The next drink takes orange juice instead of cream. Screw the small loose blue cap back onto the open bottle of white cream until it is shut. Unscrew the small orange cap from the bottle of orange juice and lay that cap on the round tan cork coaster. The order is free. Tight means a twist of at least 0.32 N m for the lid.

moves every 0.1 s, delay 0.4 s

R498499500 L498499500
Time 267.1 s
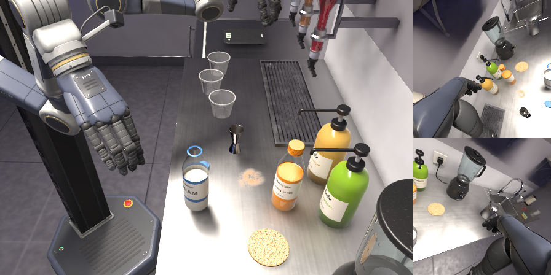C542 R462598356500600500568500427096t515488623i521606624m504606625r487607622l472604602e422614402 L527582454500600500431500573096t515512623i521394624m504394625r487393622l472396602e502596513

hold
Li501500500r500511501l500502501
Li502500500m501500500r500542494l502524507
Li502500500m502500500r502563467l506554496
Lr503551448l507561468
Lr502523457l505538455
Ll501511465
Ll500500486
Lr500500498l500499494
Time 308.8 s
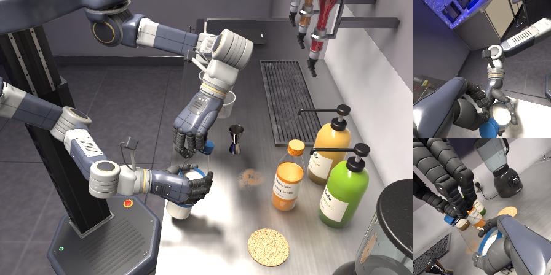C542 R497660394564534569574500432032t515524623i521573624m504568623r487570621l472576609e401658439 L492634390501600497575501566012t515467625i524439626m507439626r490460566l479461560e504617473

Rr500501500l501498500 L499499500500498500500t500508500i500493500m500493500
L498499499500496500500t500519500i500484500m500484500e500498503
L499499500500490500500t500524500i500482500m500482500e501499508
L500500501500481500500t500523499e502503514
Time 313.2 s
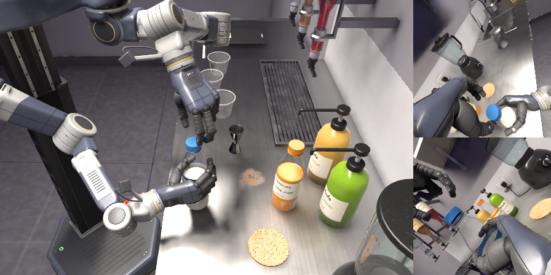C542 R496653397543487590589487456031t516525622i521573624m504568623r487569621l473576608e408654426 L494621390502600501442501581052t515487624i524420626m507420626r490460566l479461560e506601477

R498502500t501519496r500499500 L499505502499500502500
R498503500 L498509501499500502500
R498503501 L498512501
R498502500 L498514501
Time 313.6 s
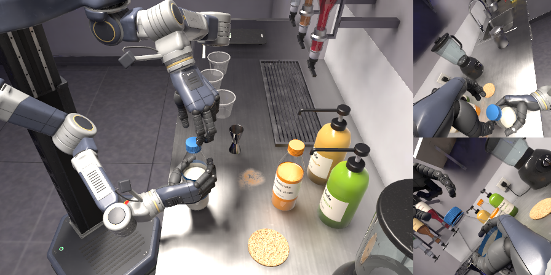C542 R496653397543487590589488456031t516524623i521573624m504568623r487570621l473576608e408654426 L494621390502600501442501581052t515487624i524420626m507420626r490460566l479461560e506601477

R498502500r500501500 L498515501
L498514501
R498500501 L498512500
L498508500
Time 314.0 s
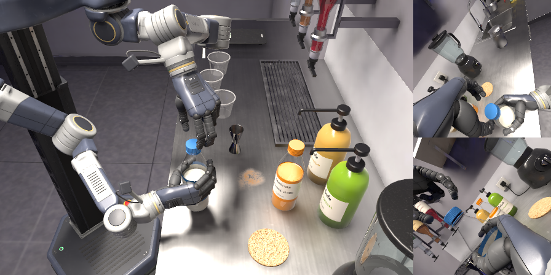C542 R496654397543487590589488456031t516524623i521573624m504568623r487569621l473576608e408654426 L494625390500600500442500581052t515487624i524420626m507420626r490460566l479461560e506605478

Rr500499500 L498504500
L498501500
L498500500
hold
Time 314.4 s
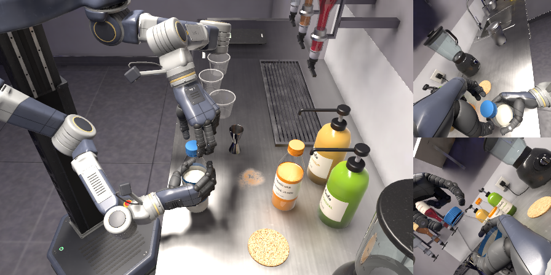C542 R496656397543487590589488456031t516524623i521573624m504568623r487570621l473576608e408654425 L494631391500600500442500581052t515487624i524420626m507420626r490460566l479461560e506609480

Rr500501500
Lt500497500i500505500m500505500
Lt500489500i500512500m500513500
L497499500t500489500i500512500m500513500
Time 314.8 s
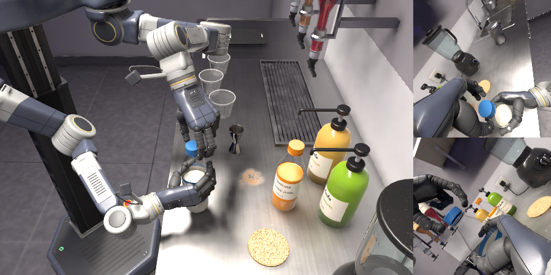C542 R496656397543487590589488456031t516524623i521573624m504568623r487569621l473576608e408655425 L494633391500600500442500581052t515487624i524420626m507420626r490460566l479461560e506610480

Rr500499500 Lt500489500i500513500m500513500
Lt500502500i500507500m500506500
L498499500500501500500t501495499i499504499m500503499
L498500500500503500500t502481495i498508497m499507496r500500497l500500498
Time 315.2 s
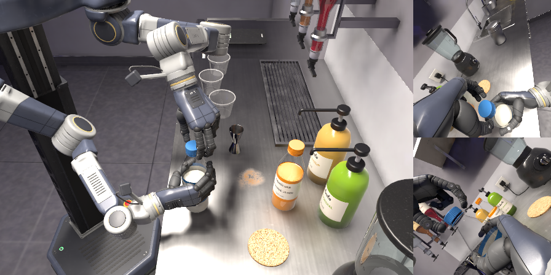C542 R496656397543487590589488456031t516524623i521573624m504568623r487570621l473576608e408655425 L494633391500600500442500581043t515483625i524425626m507425626r490460566l479461560e506610480

Rr500501500 L498500500500504500500t503468490i498513495m499512494l501500497
L498499500500504500500t503466488i498516494m499514493r500500497
L498499500500503500500t503470490i498516495m500513494r500500497l501499497
L498499500500503500500t503477493i498513496m500511496r500500497
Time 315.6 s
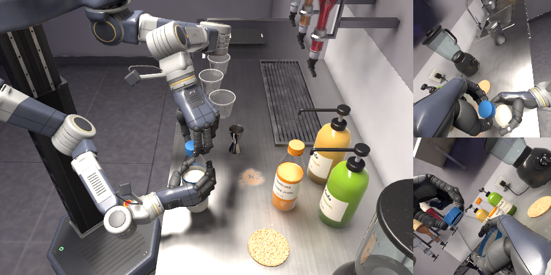C542 R496656397543487590589487456031t515524623i522573624m504568623r487569621l473576608e408655425 L493632390500600500442500582030t515480625i524434626m507435626r490460566l479461560e506610480

Rr500499500 L498499500500504500500t503475493i498514496r500500497l500500498
L498499501500504500500t502472491i497516495m499513495r500500497l500500498
L498499501500504500500t502469489i497518494m499514494l500500498
L498499500500504500500t502467488r500499497l500499498
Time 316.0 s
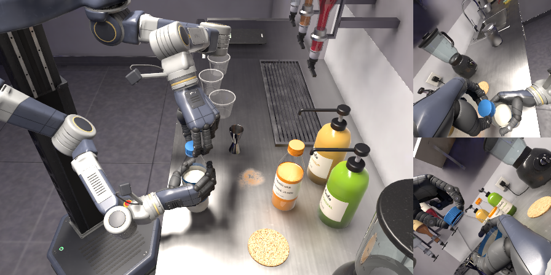C542 R496656397543487589589488456031t516524623i522573624m504568623r487570621l473576608e408655425 L493633390500600500447500585027t515476624i524433625m506436625r490460563l479461556e506611481

Rr500501500 L498499500500505500500m500514494l500499498
L498499500500505500500
L498499500500505500500
L498499500500505500500t500468488i498519494r500499499l500499499
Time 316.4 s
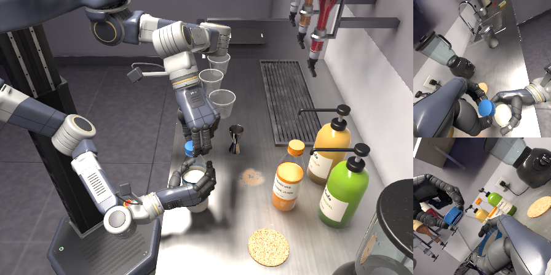C542 R496656397543487589589487456031t516524623i522573624m504568623r487569621l473576608e408655425 L493633391500600500452500588027t516476624i524433626m505436625r490460559l479460553e506612482

Rr500499500 L497499500500505500500
L497499500500505500500
Lt498468489r499499499
hold
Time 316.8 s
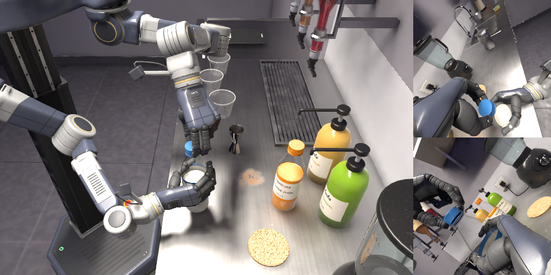C542 R496656397543487589589487455031t516524623i522573624m504568623r487570621l473576608e408655425 L493633390500600500458500591026t517476624i524433626m505436625r490459557l479459552e506612482

Rt502520496r500501500
Lt496468488r500499500
hold
L498499501500503500500
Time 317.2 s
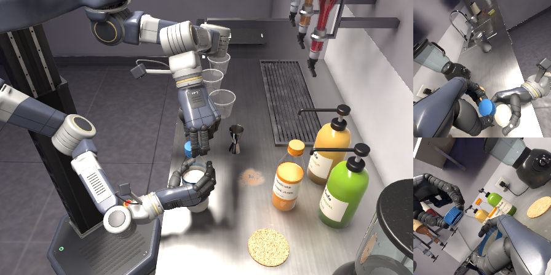C542 R496656397543487589588487455031t515524623i522573624m504568623r487569621l473576608e408655426 L493633390500600500463500593026t518476624i524433626m505437625r490458556l478458551e506613483

Rr500499500 L498499501500505500500
L498499500500505500500t495468488
L498499500500505500500
L498499500500505500500
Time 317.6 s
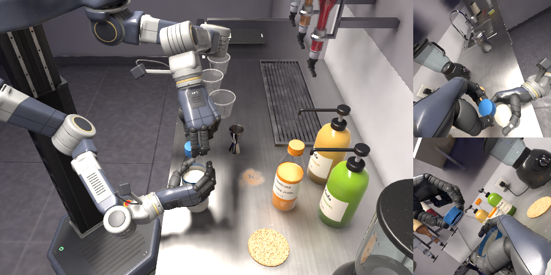C542 R496656397543487589588487455031t516524623i522573624m504568623r487570621l473576608e408655426 L493633390500600500463500593026t518476624i524433626m505437625r490457556l478458551e506613483

Rr500501500 Lt494468489m501512495
R498499500500500500500 L498499500500500500500
Lt493468488
hold
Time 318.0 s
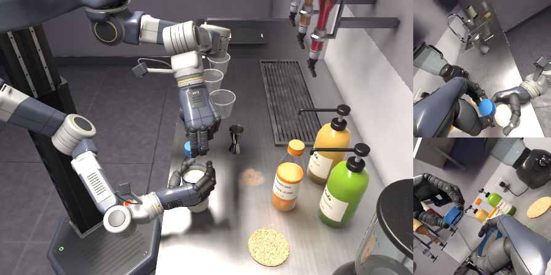C542 R496656397544487589588487455032t516524623i522573624m504568623r487569621l473576608e408655426 L494633390500600500468500595026t518476624i524433626m505437625r490457556l478458551e505614484

Ri499487498r500499500
hold
Rt502518496i499488498 Lt498473491i497518494m500511495
Rt501508499i500495500l500499500 Lt496487497i499508498m500505498
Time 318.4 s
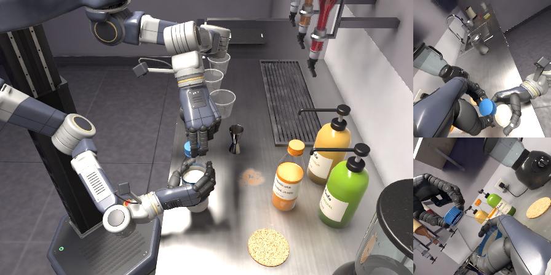C542 R496656397545487588588487454031t516524623i522573624m504568623r487570621l473576608e407655426 L494633390500600500468500595026t518476624i524433626m506437625r490457556l478458551e505614484

Rt500499500i501500500r500501500l500501500 L498498500t500501500i500499500m500499500
R498498499t500498500i500502500m500502500r500503500l500502500 L498497500t500502500i500498500m500498500
Rt500498500i500502500m500504500r500504500l500503500 L498496500t500502500i500497500m500497500
R498498498t500498500i500504500m500505500r500505500l500503500 L499493501t500503500i500497500m500496500
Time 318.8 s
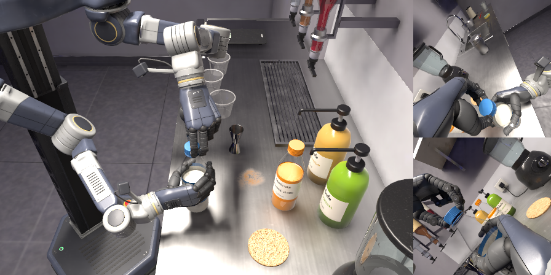C542 R496656397545487588588487454031t516524623i521573624m504568623r487569621l473576608e407655426 L494633390500600500468500595026t517476624i524432626m506437625r490457556l478458551e505614484

R497498498t500491501i500511501m500512501r500513500l500511500 L498490501t499507500i500492500m500488500r500501502l500501501
R494497493t500479501i500522500m500519502r500519500l499518497 L499487501500499501500t498514500i500484499m500482500r500500504l501502506
R491495486t500471500i499528499m500521502r500526500l498520495 L500485501499496503500t498520500i499478499m500477500r500501504l500501504
R487493476t500479500i499522498m500520501r500518500l499514495 L504487503497493506500t498524499i499477499m500475499r500502506l500501503
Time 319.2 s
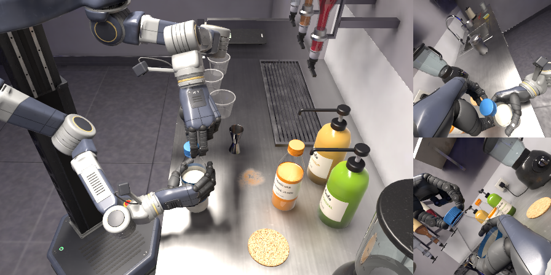C542 R496655397544487589588487454037t516520623i522575624m504569623r487571621l473578608e408655426 L493632390500600500469500595030t518478624i524430626m506435625r490457556l478458551e505614483

R483490467i499506499m500515500l500506497 L510492507496490509500t499518499i499485500m500480500r500502505l500500502
R482487468498502501500r500505500 L516498512494485512500t500511499r500500503
R484484477494504503500 L521504518492481515500i500497499r500500502e496520526
R487476491489508507500 L523508522489479516500t500501500r500500502l500500502e492529533
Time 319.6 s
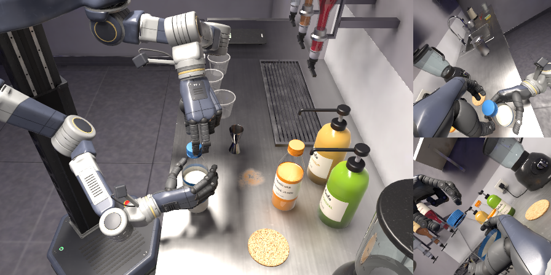C542 R494654393544487589588487455079t515500625i522599625m504589625r487593622l472597606e408655424 L494627391498600499467500594062t516492625i524413626m506416626r490458560l479460555e506611483

R491466503484513512500 L524511525486478516500e487536534
R496460512480516516500i501504499 L524513526485477516500e481542534
R500458516478519519500e500496528 L524515525484477515500l501500501e476544531
R503460517478520521500 L523517522483478512500e470544526
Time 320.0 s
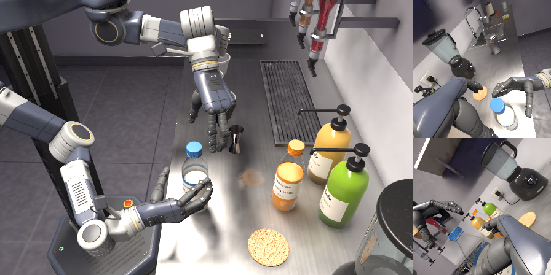C542 R488649380547492588587488452096t516490624i520601626m504604625r487605622l473600604e409654418 L500626395481597488447500585096t515510624i523397625m506396626r490459564l478460557e505617490

R505465517480520522500e508487516 L523518520483478510500
R509469517483519523500e512481513 L523518519483479509500l500501501
R512474519485519524500e517474514 L523518518483480507500
R514478521486519525500e519468515 L525518517482480505500
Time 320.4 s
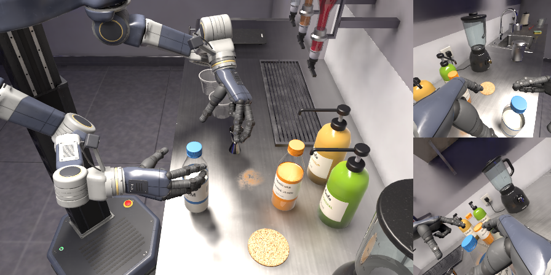C542 R487635384563529572576492436096t516490623i521603625m504604625r487605622l473600605e407654429 L511631405468585458421501562096t515510624i523400626m506396626r490459566l478460559e497635506

R516484526487520527500 L531520515480478504500
R516488529488520528500 L534520511480478503500
R513493528491518527500 L532518504484482502500
R511496527493516524500 L530514497487485500500
